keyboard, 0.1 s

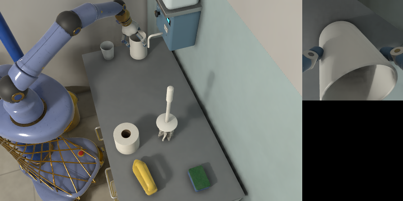R -70 1060 1112, 33 94 10, 90 -34 27, 92, tips 0 -55 147, 46 26 147, -47 26 147. Camera 1161, 0 83 56, 100 0 0

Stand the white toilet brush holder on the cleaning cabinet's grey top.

> d1 r9 s9 q1 x16
